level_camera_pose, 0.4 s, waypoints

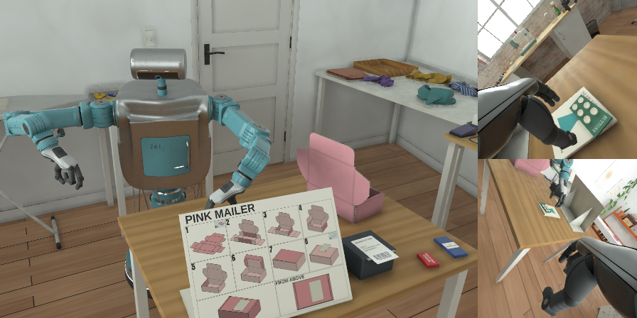R -545 661 1254, 0 100 0, 84 0 -54, 38, tips 16 10 114, 15 82 114, 6 44 74. L -48 723 1154, -3 100 -2, 88 4 47, 70, tips 15 -4 124, 21 -90 126, 4 -89 125. Base. Camera 801, 1 41 91, 100 -1 0
R364665564500600500584500446038t500500500i500500500m500500500 L488681539497600498588504547070t500500500i500500500m500500500 B500500500

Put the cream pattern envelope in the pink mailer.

L488681539497600498588504547057t500492500i500506500m500507500
